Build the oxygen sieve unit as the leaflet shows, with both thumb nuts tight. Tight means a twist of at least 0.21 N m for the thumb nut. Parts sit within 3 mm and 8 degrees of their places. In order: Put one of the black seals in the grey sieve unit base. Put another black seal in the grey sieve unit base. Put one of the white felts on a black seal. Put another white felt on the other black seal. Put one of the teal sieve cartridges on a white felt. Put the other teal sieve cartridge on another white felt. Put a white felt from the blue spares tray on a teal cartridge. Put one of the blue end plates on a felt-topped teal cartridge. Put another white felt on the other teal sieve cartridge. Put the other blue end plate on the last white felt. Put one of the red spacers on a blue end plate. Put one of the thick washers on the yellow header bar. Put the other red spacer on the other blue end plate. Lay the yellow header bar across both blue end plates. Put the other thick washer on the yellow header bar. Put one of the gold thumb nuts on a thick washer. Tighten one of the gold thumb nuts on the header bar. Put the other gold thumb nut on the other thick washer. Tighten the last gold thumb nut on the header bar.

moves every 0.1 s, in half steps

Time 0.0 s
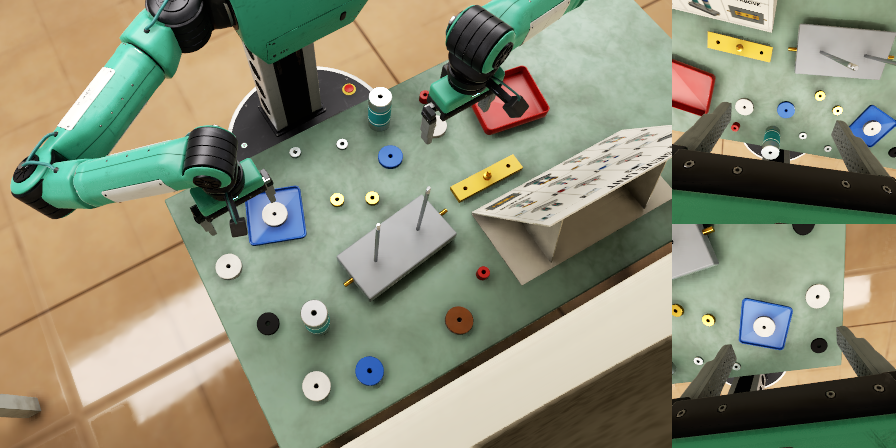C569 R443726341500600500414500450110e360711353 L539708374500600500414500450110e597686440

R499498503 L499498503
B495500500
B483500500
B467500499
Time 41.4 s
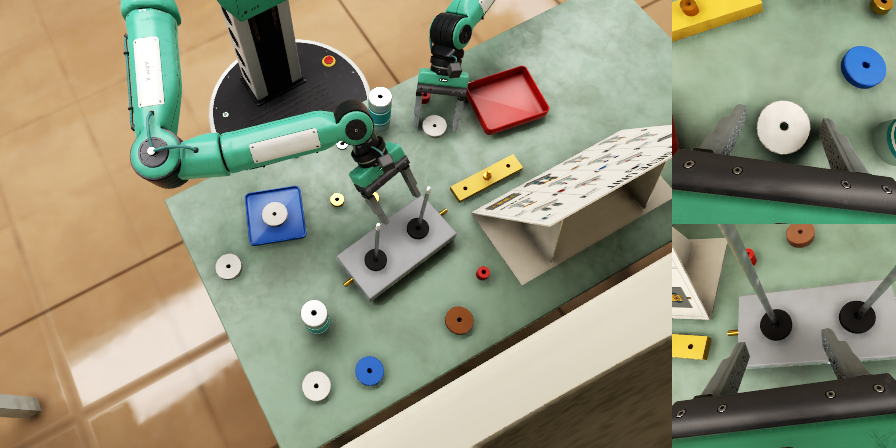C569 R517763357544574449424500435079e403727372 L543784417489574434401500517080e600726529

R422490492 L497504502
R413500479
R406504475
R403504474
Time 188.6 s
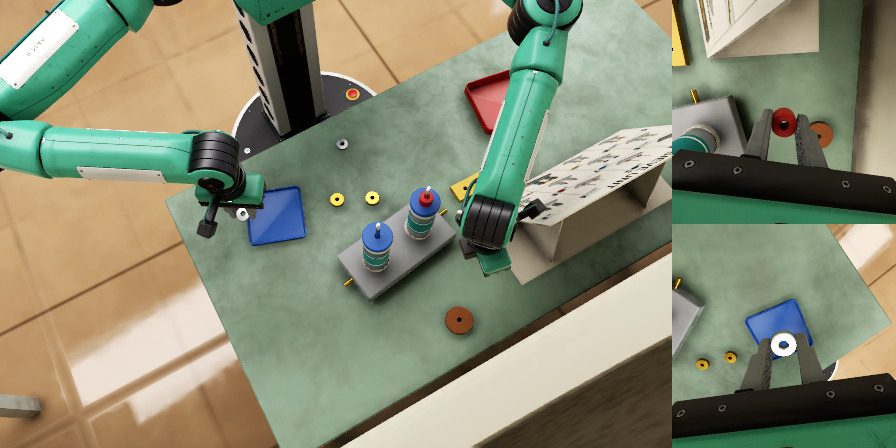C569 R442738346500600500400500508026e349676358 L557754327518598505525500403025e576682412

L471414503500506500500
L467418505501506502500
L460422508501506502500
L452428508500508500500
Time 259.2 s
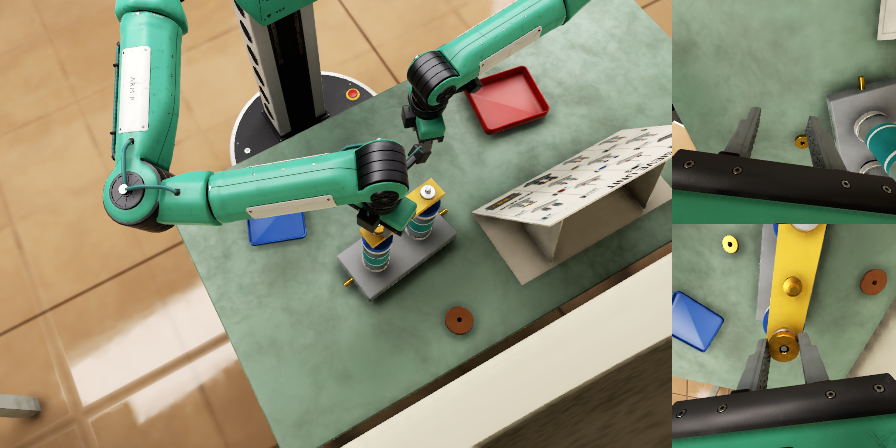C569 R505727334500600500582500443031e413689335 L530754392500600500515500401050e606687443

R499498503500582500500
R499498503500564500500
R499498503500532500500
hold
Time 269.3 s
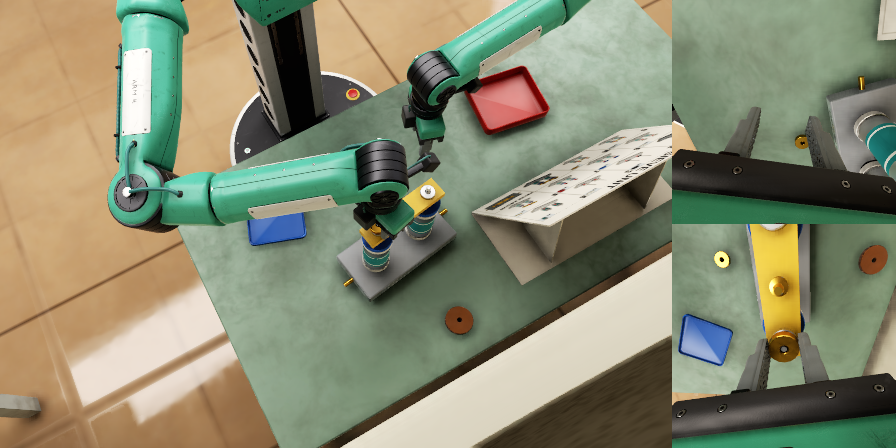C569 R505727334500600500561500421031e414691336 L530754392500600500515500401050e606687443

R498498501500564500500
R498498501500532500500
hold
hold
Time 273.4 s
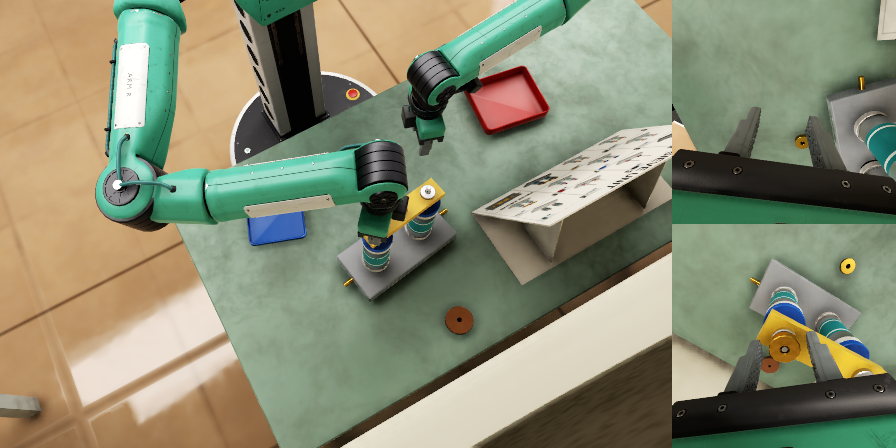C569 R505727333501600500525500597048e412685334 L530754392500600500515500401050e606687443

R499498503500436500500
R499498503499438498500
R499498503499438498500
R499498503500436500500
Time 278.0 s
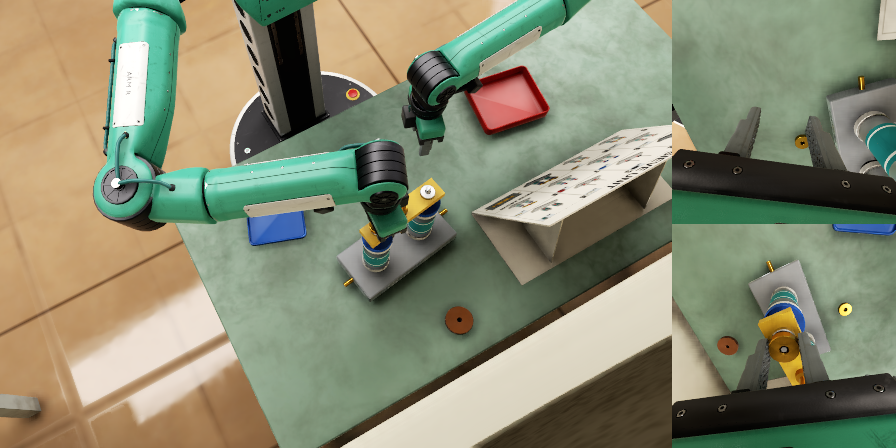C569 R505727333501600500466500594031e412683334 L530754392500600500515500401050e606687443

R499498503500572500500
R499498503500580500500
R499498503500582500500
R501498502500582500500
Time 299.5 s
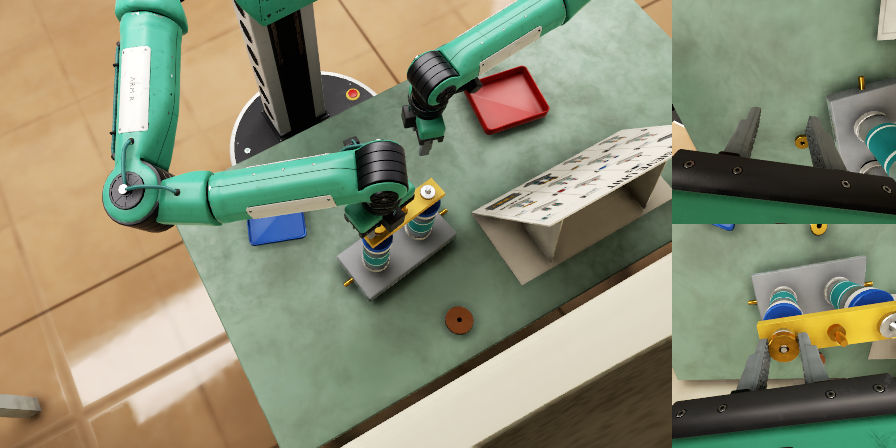C569 R505728334500600500579500561031e413689335 L530754392500600500515500401050e606687443

R498498501500582500500
R499498503500582500500
R499498503500582500500
R499498503500582500500
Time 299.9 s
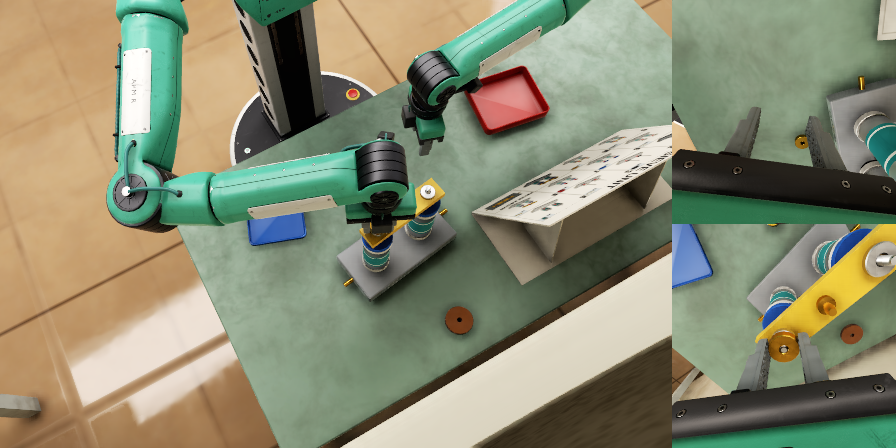C569 R505728334500600499600500505031e413691336 L530754392500600500515500401050e606687443

R499498503500582500500
R499498503500582500500
R499498503500580500500
R499498503500580500500
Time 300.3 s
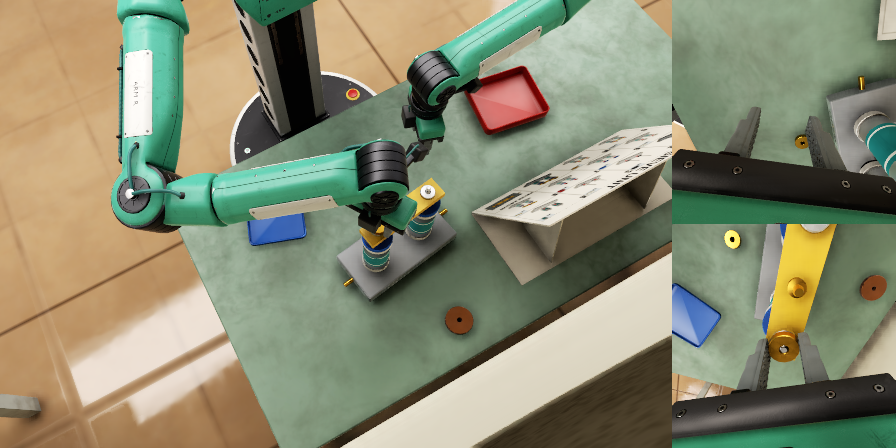C569 R505728334500600499582500442031e414693336 L530754392500600500515500401050e606687443

R499498503502582499500
R499498503502582499500
R499498503500564500500
R499498503500532500500
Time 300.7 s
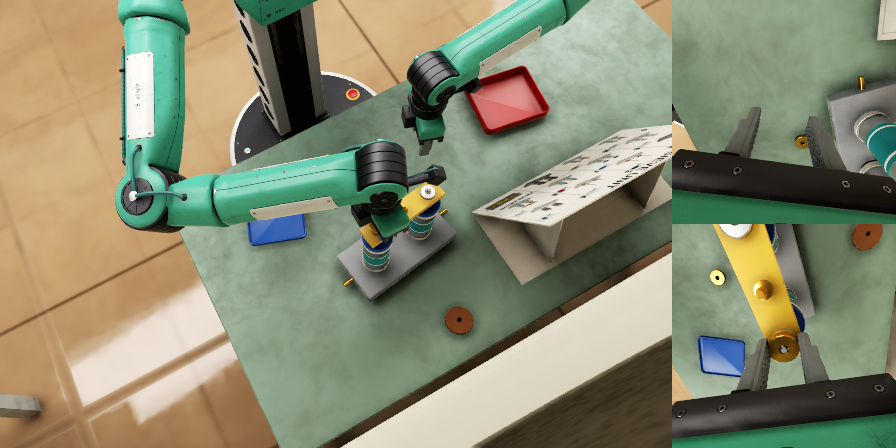C569 R505728334500600500543500410031e415696337 L530754392500600500515500401050e606687443

hold
hold
R499498503500500500517
hold
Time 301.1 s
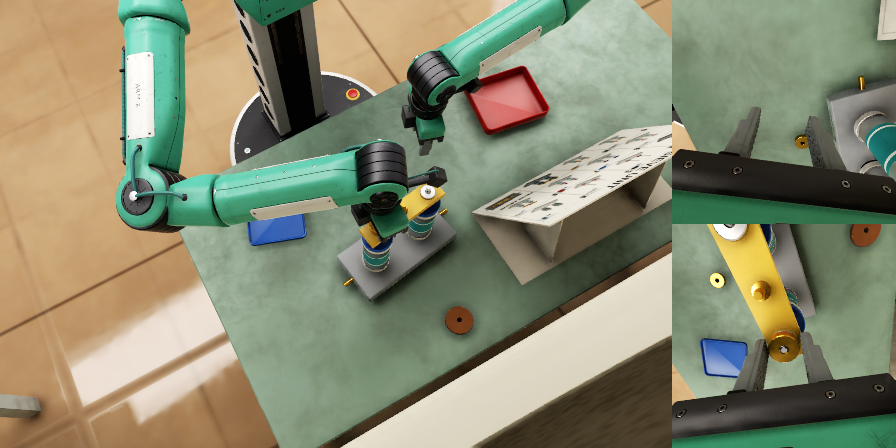C569 R505728334500600500542500409046e415696337 L530754392500600500515500401050e606687443

hold
hold
R498498501
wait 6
R499498503500500500494
hold
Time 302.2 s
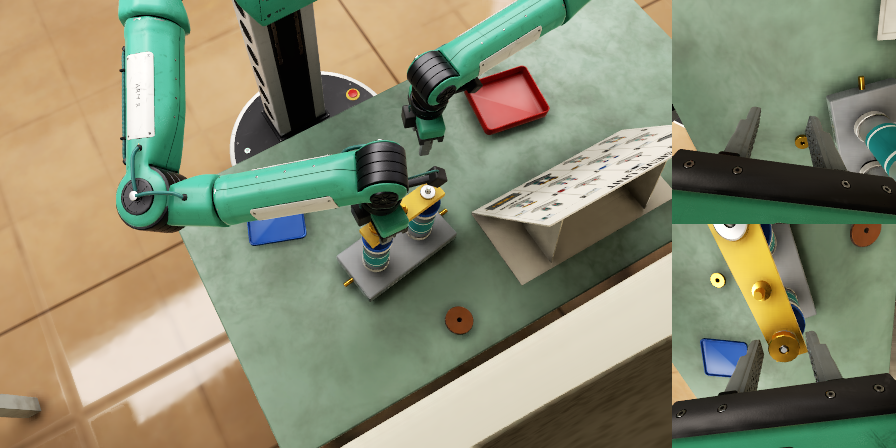C569 R505728334500600500542500409041e415696337 L530754392500600500515500401050e606687443

R499498503500500500494
R498498501500500500494
hold
R498498501499500498494
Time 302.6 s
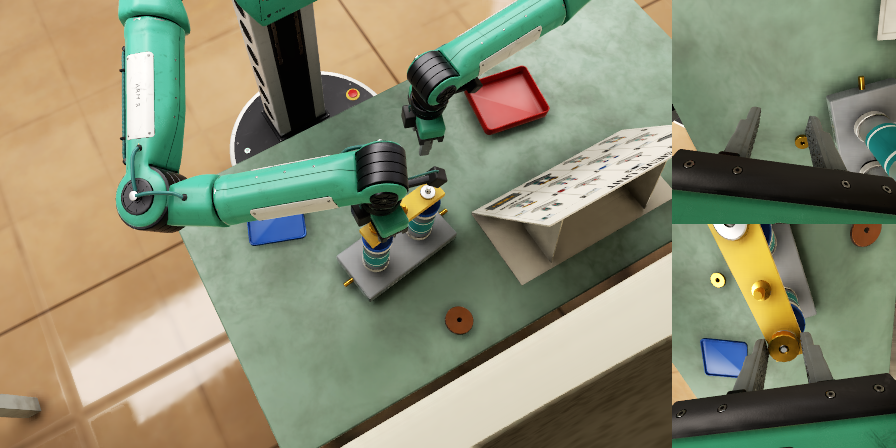C569 R505728334500600500542500409036e415696337 L530754392500600500515500401050e606687443

hold
R499498503500500500494
hold
hold
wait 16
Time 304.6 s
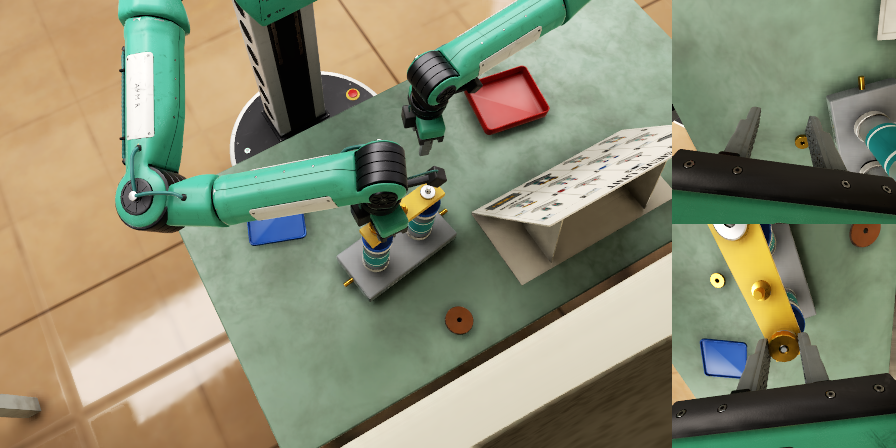C569 R505728334500600500542500409031e414696337 L530754392500600500515500401050e606687443

R499498503500500500517
hold
hold
hold
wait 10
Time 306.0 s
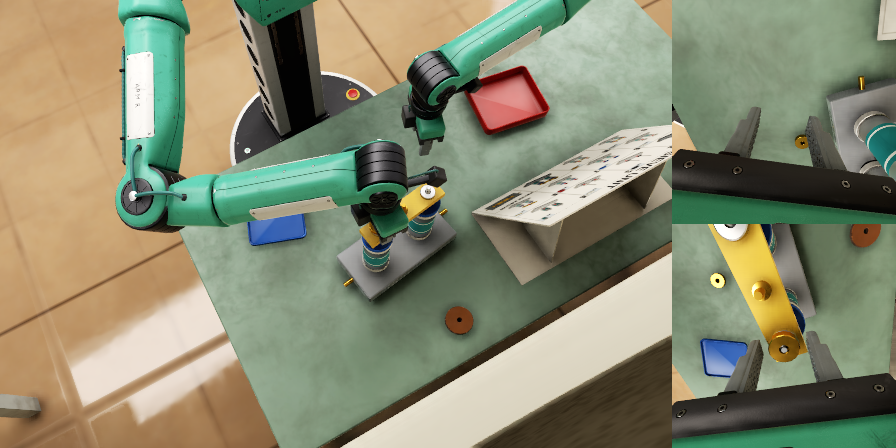C569 R505727334500600500542500409048e415696337 L530754392500600500515500401050e606687443

R498498501500486500500
R498498501500462500500
R498498501500444500500
R499498503500438500500
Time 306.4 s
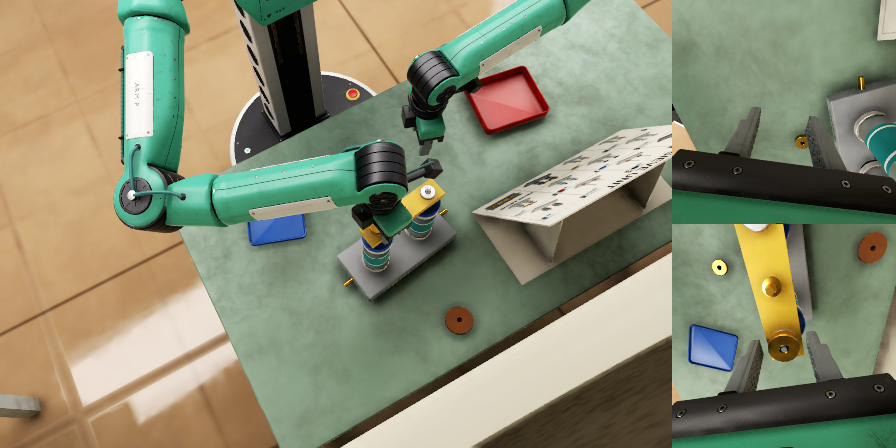C569 R505728334500600500562500422048e414695337 L530754392500600500515500401050e606687443

R499498503500436500500
R499498503500436500500
R501498502500436500500
R501498502499438498500
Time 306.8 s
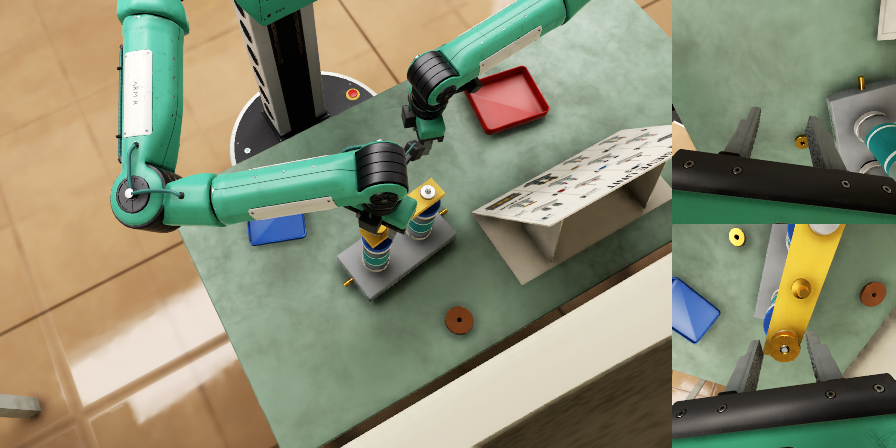C569 R505728334500600500591500458048e414693336 L530754392500600500515500401050e606687443

R499498503499438498500
R498498501500436500500
R498496501500436500500
R499496503500438500500
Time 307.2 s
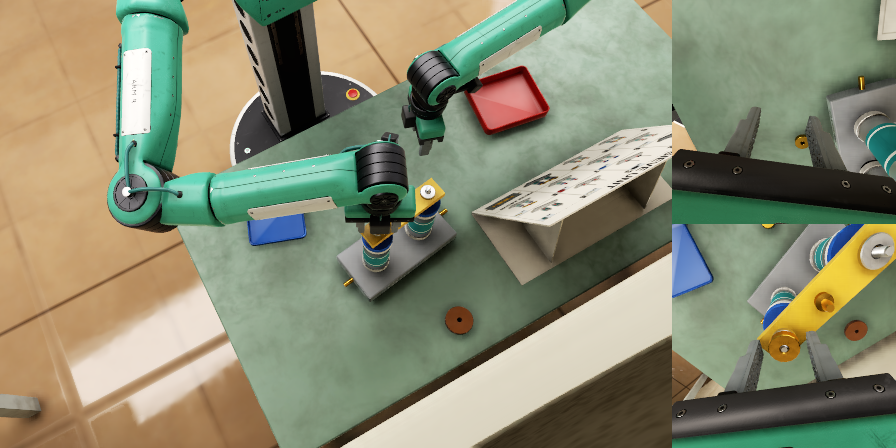C569 R505728333500600500600500498048e413691336 L530754392500600500515500401050e606687443

R499498503500438500500
R499500503498436501500
R498498501498436501500
R498498501500438500500
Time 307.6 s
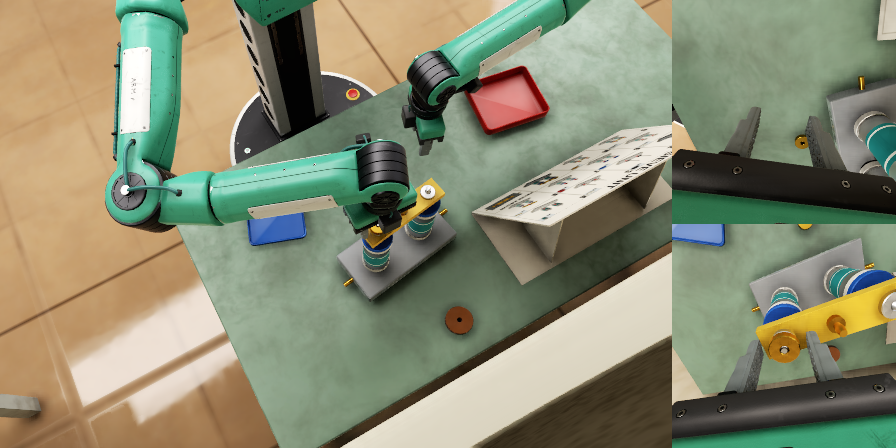C569 R505728334499600500588501548048e413689335 L530754392500600500515500401050e606687443

R498498501500438500500
R499498503500438500500
R499498503500436500500
R498498501500436500500
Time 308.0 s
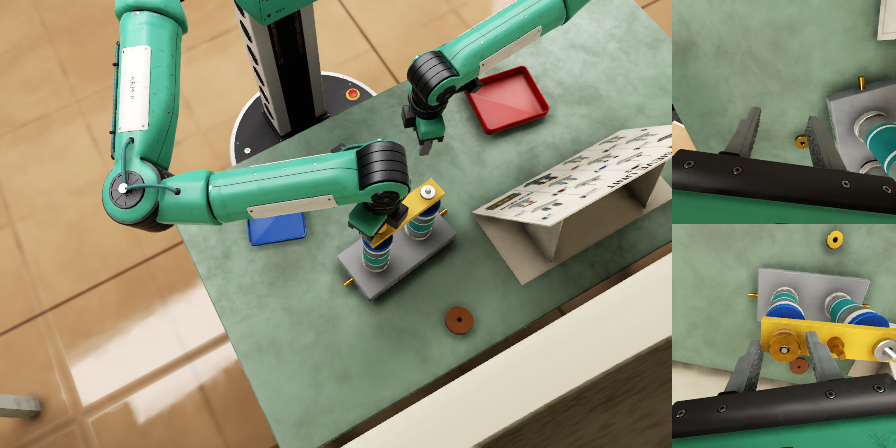C569 R505727334499600500562501579048e413688335 L530754392500600500515500401050e606687443

R498498501500438500500
R498498501500438500500
R499498503500436500500
R499498503500436500500
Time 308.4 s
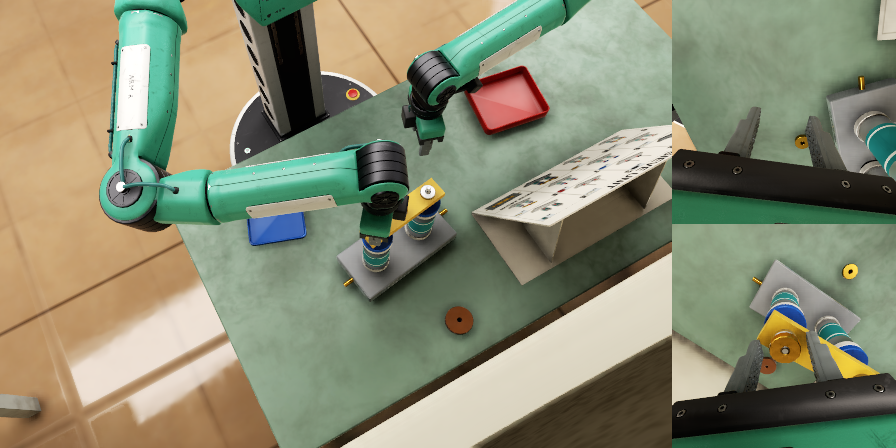C569 R504728333499600500514501599048e413686335 L530754392500600500515500401050e606687443

R499498503500438500500
R498498501500438500500
R498498501500436500500
R499498503500450500500
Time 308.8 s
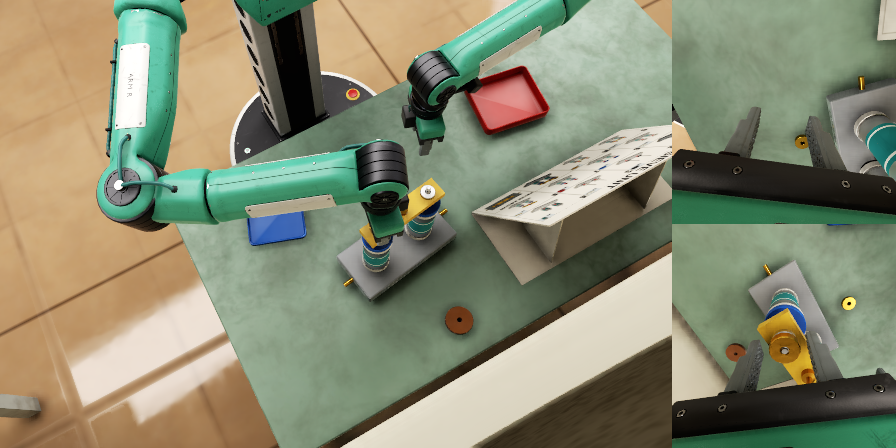C569 R504728333500600499474501596048e412685334 L530754392500600500515500401050e606687443

R499498503500476500500
hold
R501498502
hold
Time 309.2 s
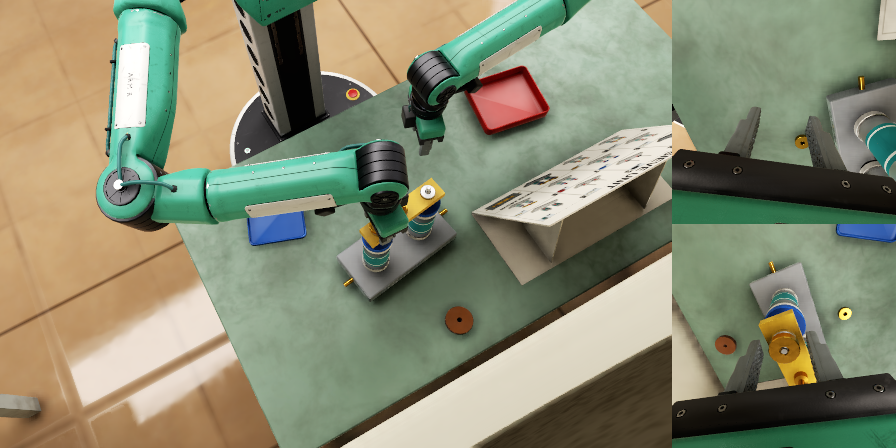C569 R505728333500600499458500591048e412685334 L530754392500600500515500401050e606687443

hold
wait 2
R499498503500500500494
hold
R499498503500500500494
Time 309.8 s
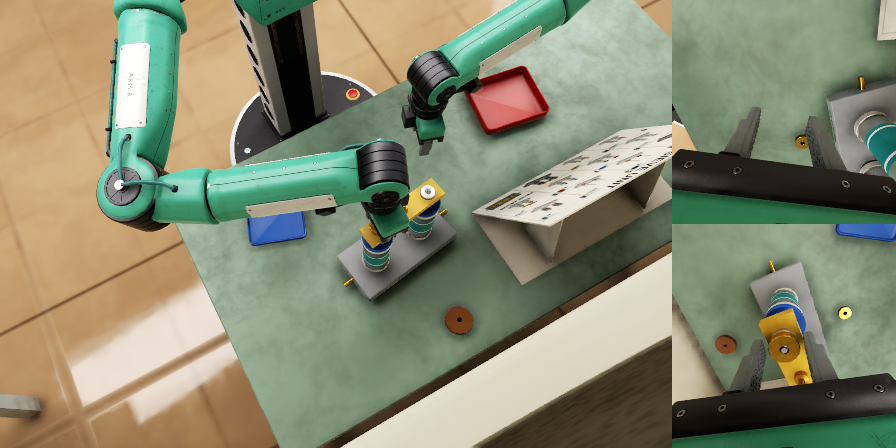C569 R505728333500600499458500591042e413685334 L530754392500600500515500401050e606687443

hold
R499498503500500500494
hold
R498498501500500500494
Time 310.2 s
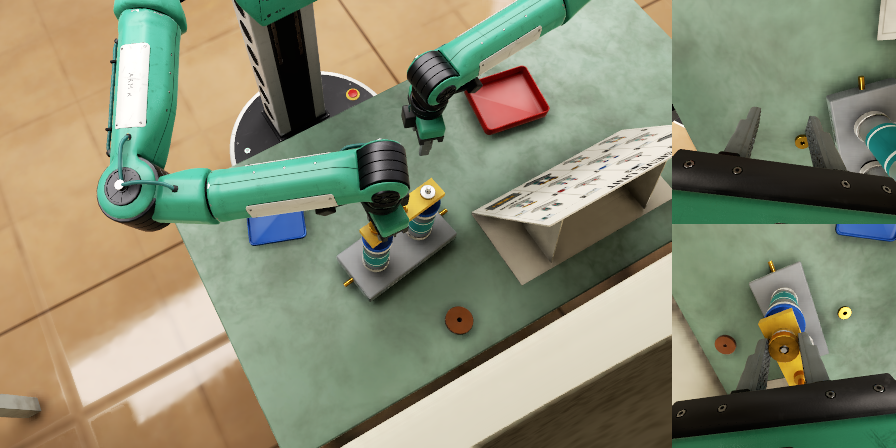C569 R505728334500600500458500591031e413685334 L530754392500600500515500401050e606687443

hold
hold
hold
hold
hold
hold
hold
hold
R499498503
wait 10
R499498503500506500500
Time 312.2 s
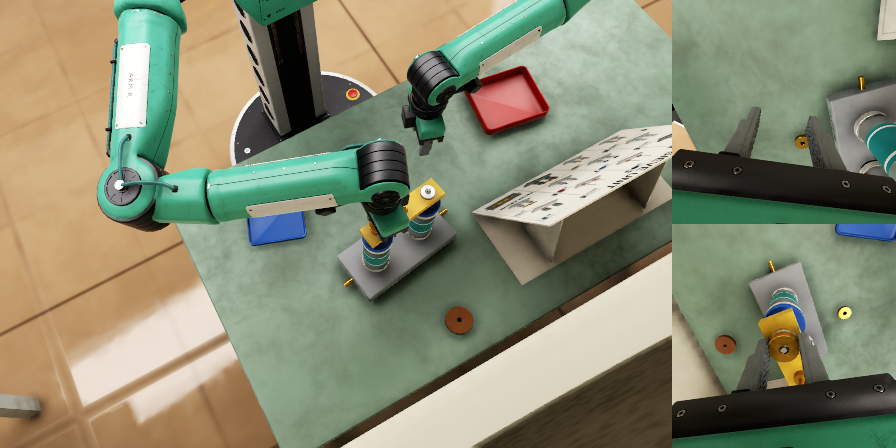C569 R505728334500600500458500591031e413685334 L530754392500600500515500401050e606687443

R499498503500518500500
R499498503500528500500
R499498503500532500500
R499498503500532500500
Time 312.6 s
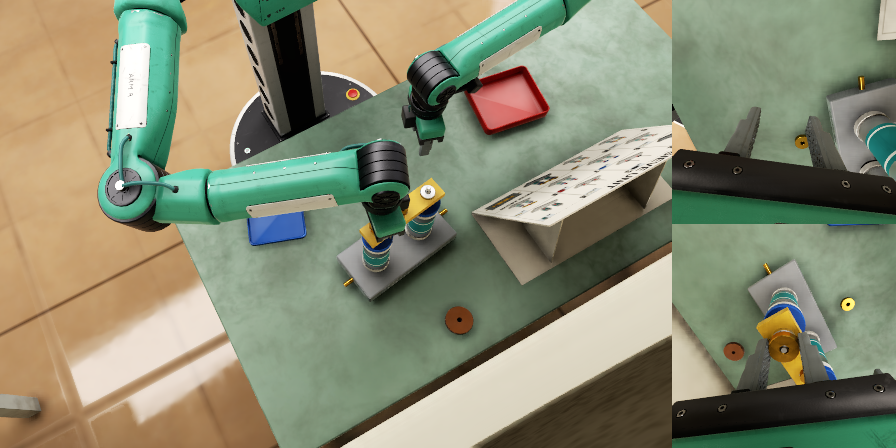C569 R505728334500600500471500596031e413685335 L530754392500600500515500401050e606687443

R498498501500532500500
R498498501500532500500
R498498501500532500500
R498498501500532500500
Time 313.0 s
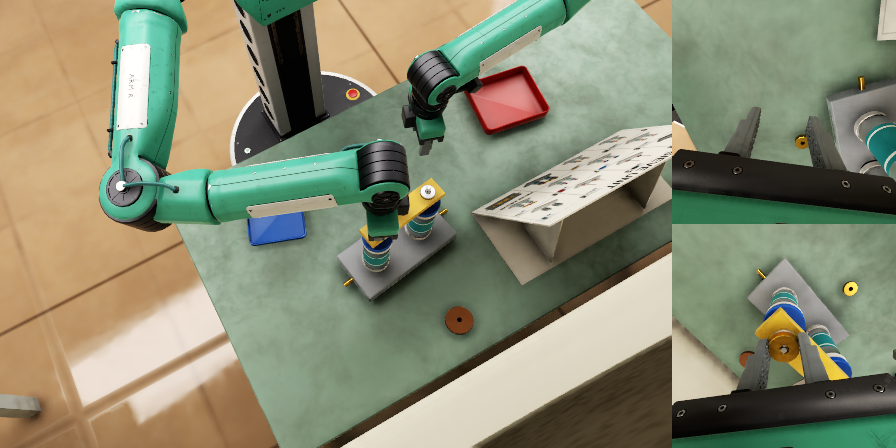C569 R505728334499600500498500600031e413686335 L530754392500600500515500401050e606687443

R498498501500532500500
R498498501500532500500
R500498500500532500500
R500498500500532500500
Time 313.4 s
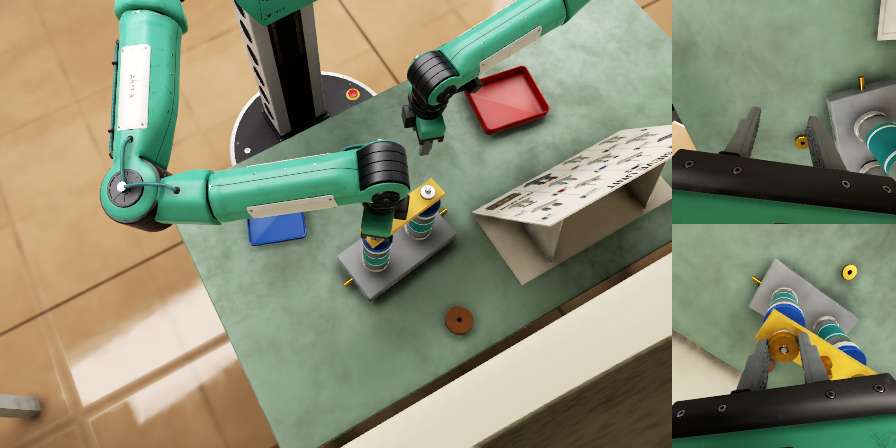C569 R505728334499600500521500598031e413687335 L530754392500600500515500401050e606687443

R501498502499530498500
R499498503499530498500
R499498503500532500500
R498498501500532500500
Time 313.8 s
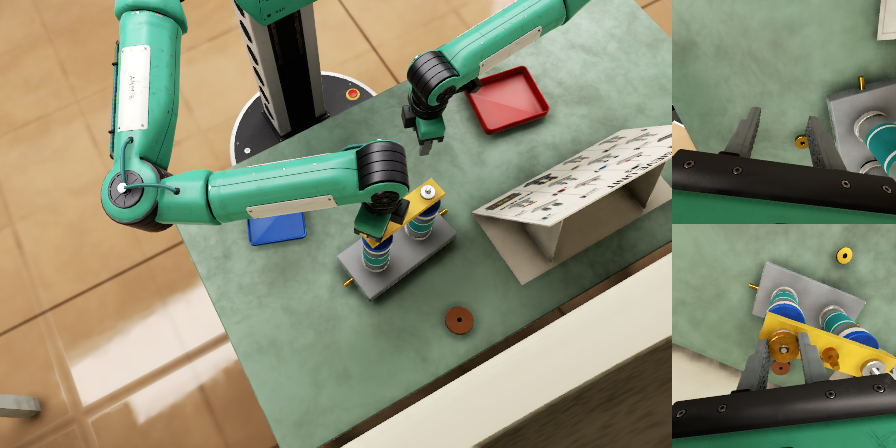C569 R505728334500600500543500590031e413687335 L530754392500600500515500401050e606687443

R498498501500532500500
R498498501500524500500
R499498503500512500500
hold
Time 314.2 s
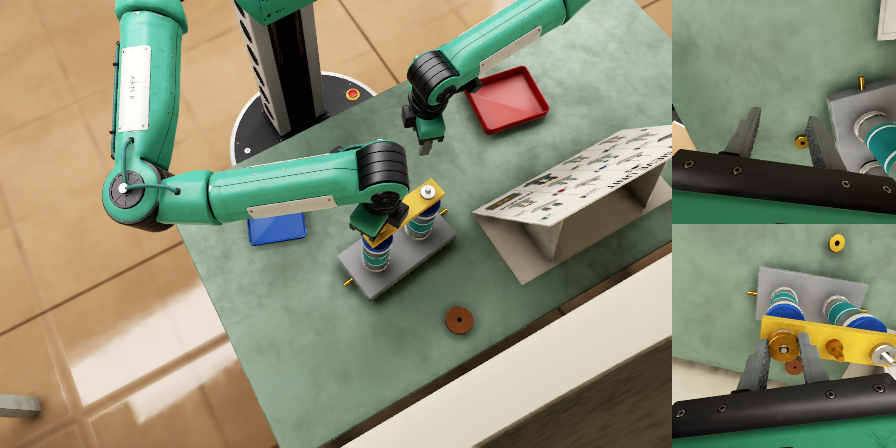C569 R505728334500600500558500582031e413688335 L530754392500600500515500401050e606687443

hold
R499498503500504500500
R499498503500530500500
R498498501500560500500
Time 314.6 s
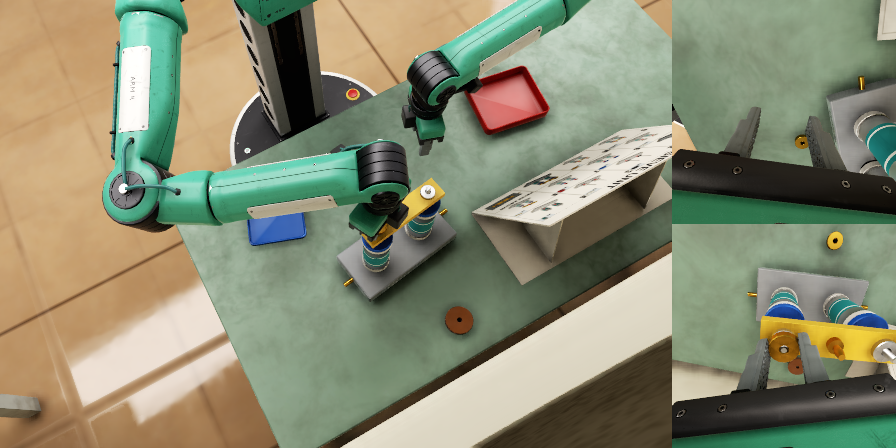C569 R505728334500600500560500580031e413688335 L530754392500600500515500401050e606687443

R498498501500574500500
R498498501500576500500
R499498503500576500500
R499498503500576500500
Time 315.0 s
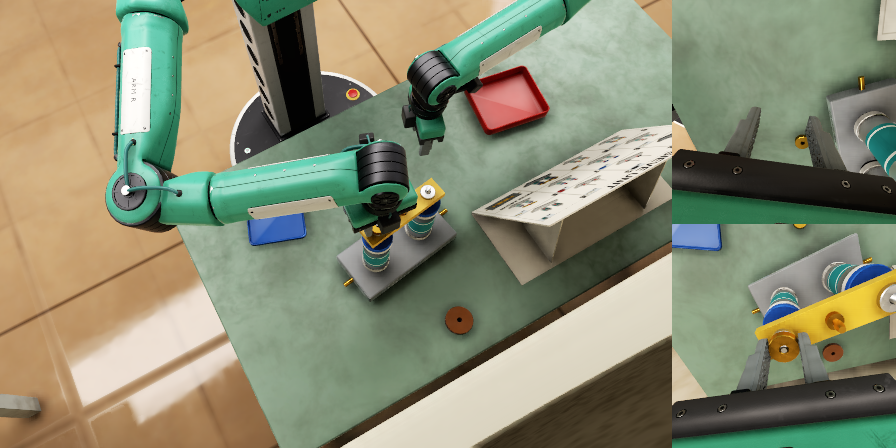C569 R505728334500600500595500531031e413690336 L530754392500600500515500401050e606687443

R499498503500576500500
R499498503500576500500
R499498503500576500500
R499498503500576500500
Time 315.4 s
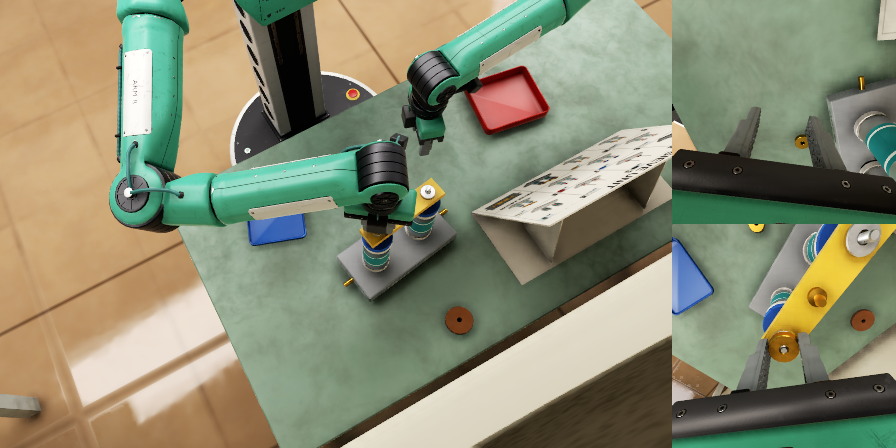C569 R505728334500600500597500476031e414692336 L530754392500600500515500401050e606687443

R499498503500576500500
R499498503500576500500
R499498503500576500500
R499498503500576500500
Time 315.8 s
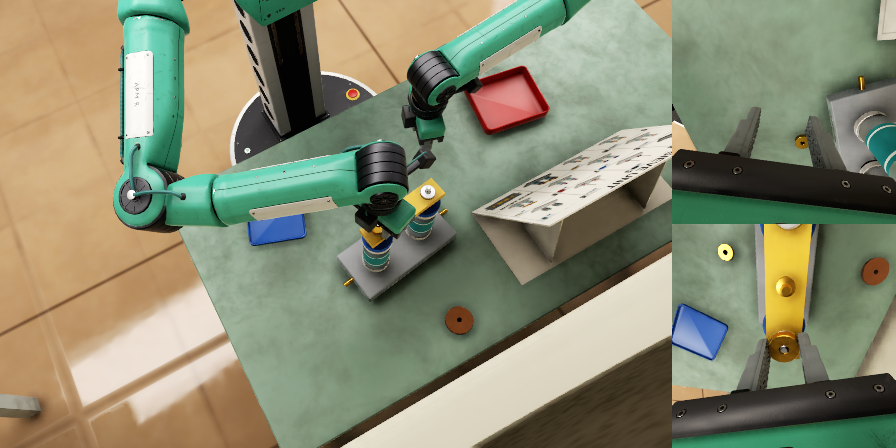C569 R505728334500600500570500428031e414695337 L530754392500600500515500401050e606687443

R499498503500570500500
R499498503500544500500
hold
R499498503500504500500
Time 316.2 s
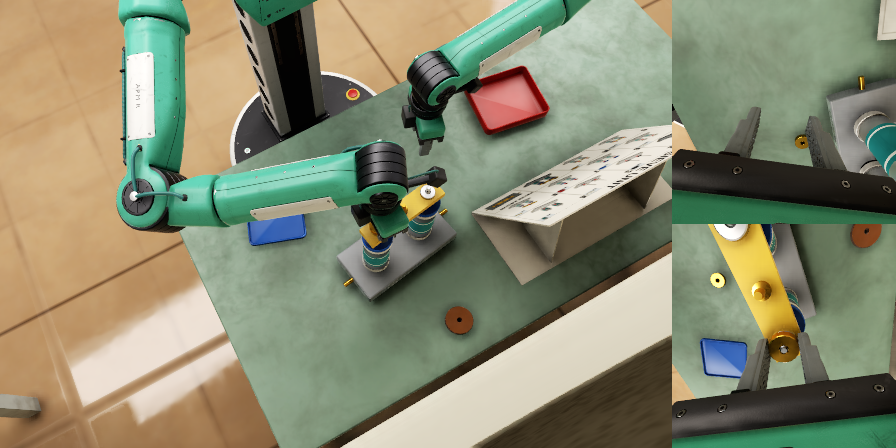C569 R505728334500600500542500409031e415696337 L530754392500600500515500401050e606687443

hold
hold
R499498503500500500517
hold
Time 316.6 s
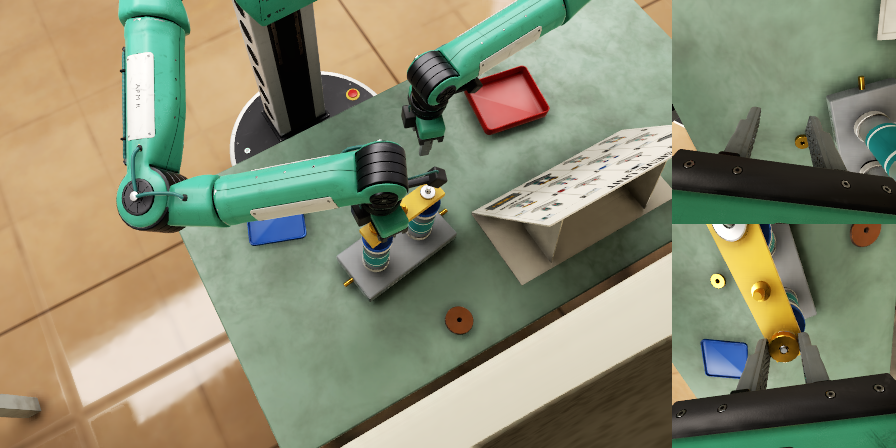C569 R505728334500600500542500409031e415696337 L530754392500600500515500401050e606687443

hold
hold
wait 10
R498498501500486500500
R498498501500462500500
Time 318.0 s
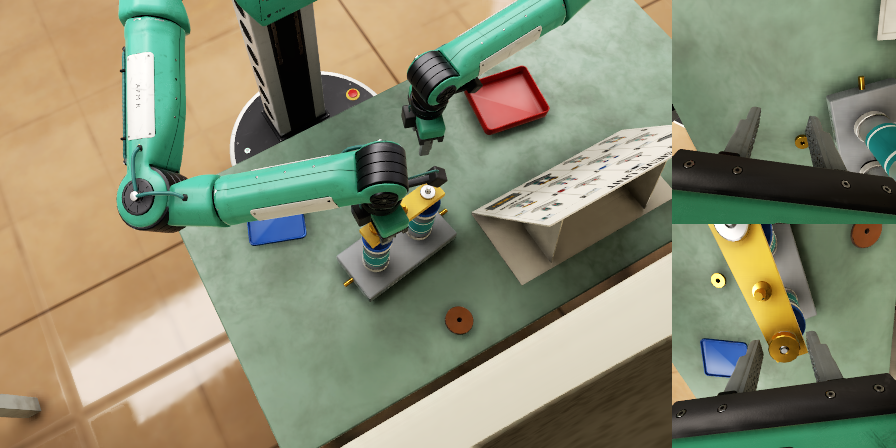C569 R505728334500600500545500411048e415696337 L530754392500600500515500401050e606687443

R498498501500444500500
R499498503500438500500
R499498503500436500500
R499498503500436500500
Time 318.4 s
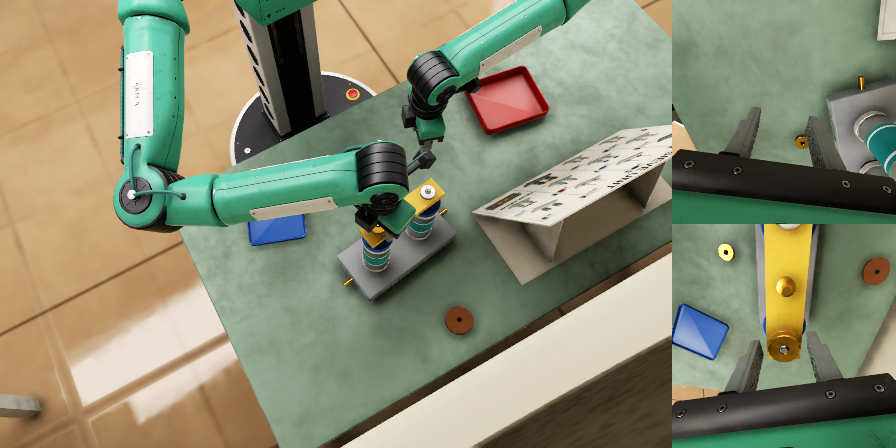C569 R505728334500600501578501438048e414694336 L530754392500600500515500401050e606687443

R499498503500436500500
R501498502499438498500
R501498502499438498500
R498498501500436500500
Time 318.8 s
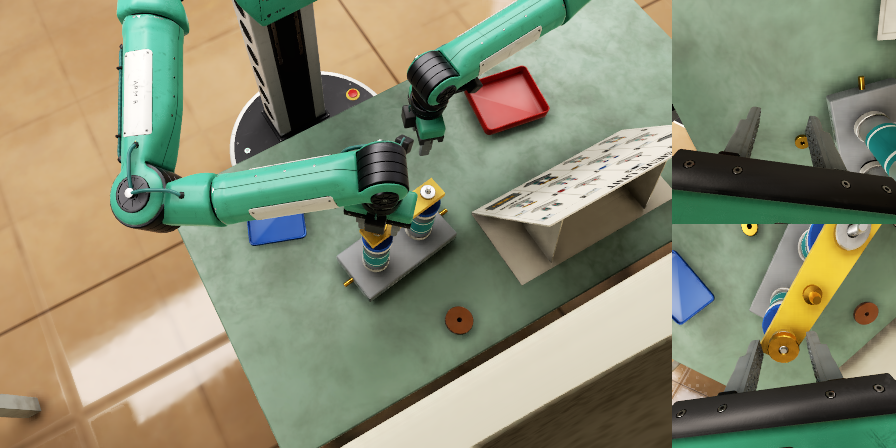C569 R505728334500600500597500474048e414692336 L530754392500600500515500401050e606687443

R498498501500436500500
R499498503500438500500
R499498503500438500500
R499498503500436500500
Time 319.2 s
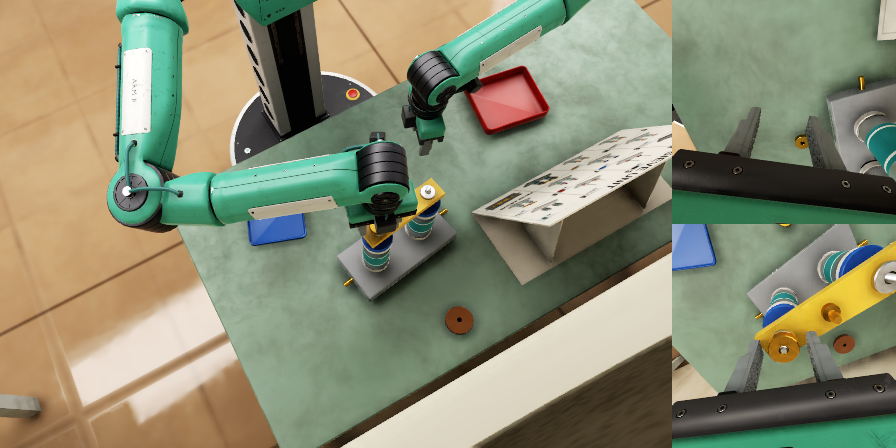C569 R505728334500600500597500526048e414690336 L530754392500600500515500401050e606687443

R498498501500436500500
R498498501500438500500
R498496501500438500500
R499498503499436498500
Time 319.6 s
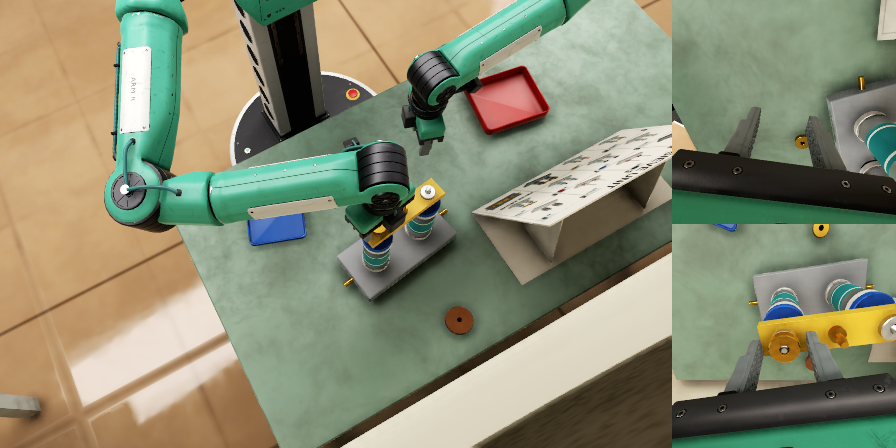C569 R505728333499600500575500567048e413689335 L530754392500600500515500401050e606687443

R499498503499436498500
R499498503500438500500
R498498501498438501500
R498498501500436500500
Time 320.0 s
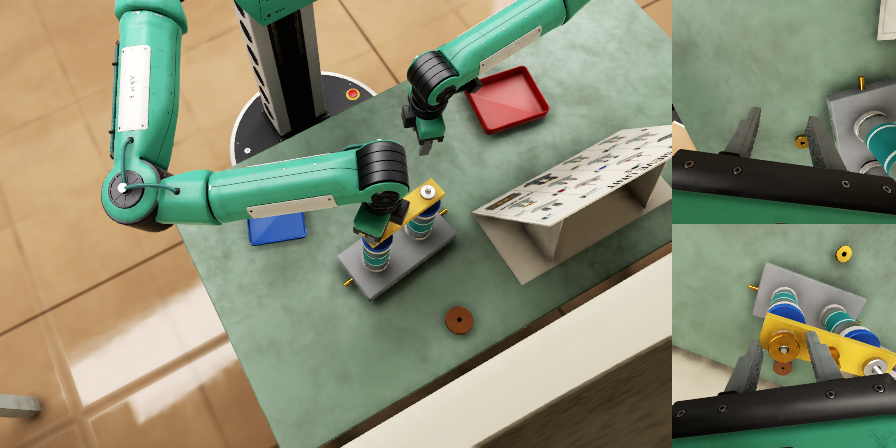C569 R505728334500600499537501593048e413687335 L530754392500600500515500401050e606687443

R499498503500436500500
R499498503500438500500
R501498502500438500500
R500498500500438500500
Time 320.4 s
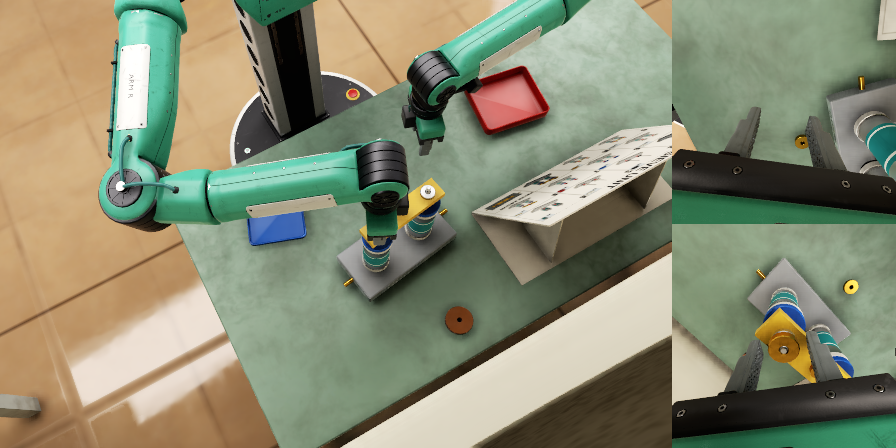C569 R505728333500600499491501600048e413686335 L530754392500600500515500401050e606687443

R498498501500436500500
R498498501500450500500
R499498503500476500500
hold
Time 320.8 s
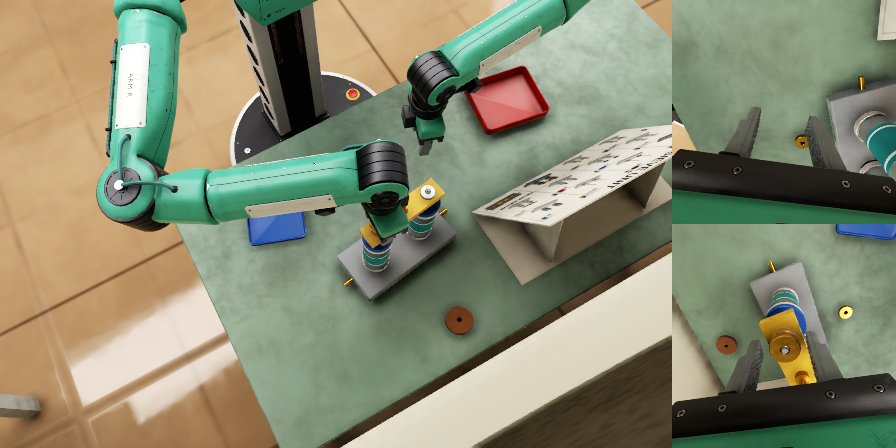C569 R505728333500600499458500591048e413685334 L530754392500600500515500401050e606687443

hold
hold
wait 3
R499498503500500500494
hold
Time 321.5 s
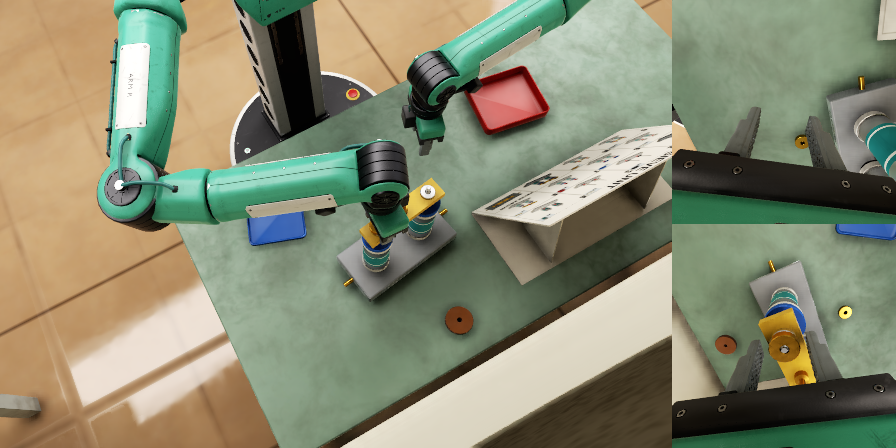C569 R505728333500600500459500591047e413685334 L530754392500600500515500401050e606687443

R499498503500500500494
R498498501500500500494
hold
R499498503500500500494
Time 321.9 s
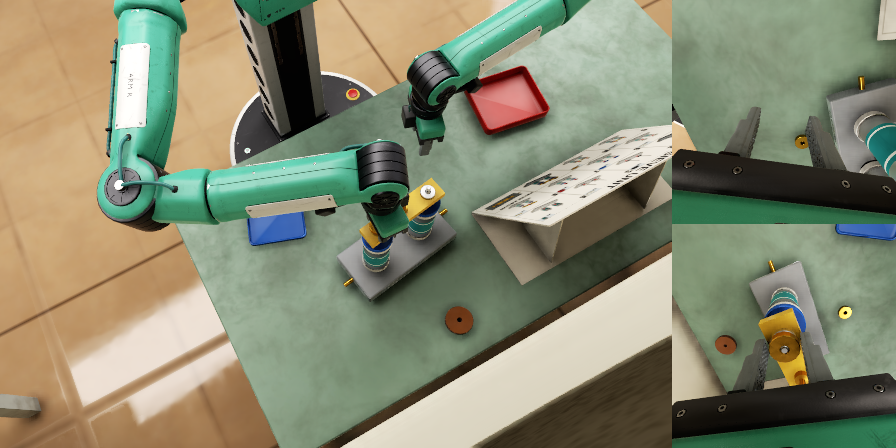C569 R505728333500600500458500591036e413685334 L530754392500600500515500401050e606687443

R499498503
R499498503499500498494
hold
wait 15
R499498503498500501500
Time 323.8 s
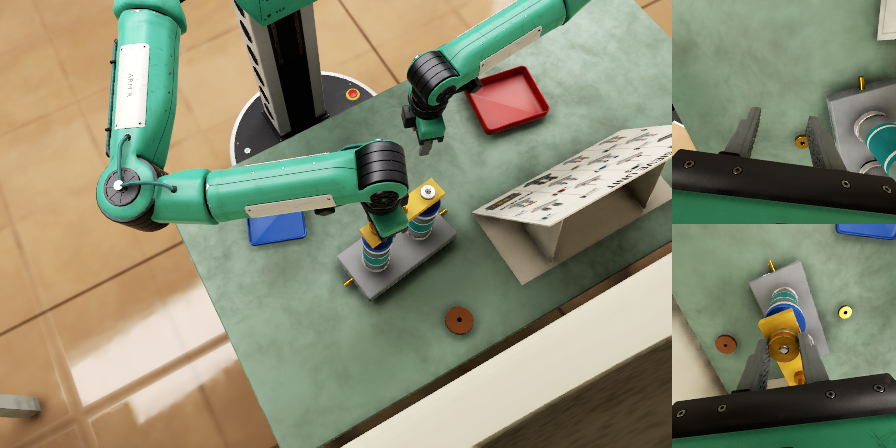C569 R505728333500600500458501591031e412685335 L530754392500600500515500401050e606687443

hold
hold
R499498503500500500500
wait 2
R499498503500518500500
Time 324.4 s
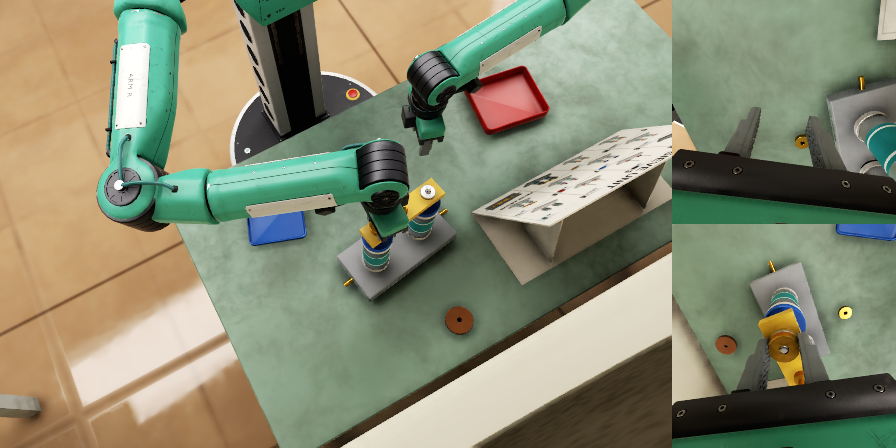C569 R505728333500600499459501591031e413685334 L530754392500600500515500401050e606687443

R499498503500550500500
R499498503500572500500
R499498503500580500500
R499498503500582500500
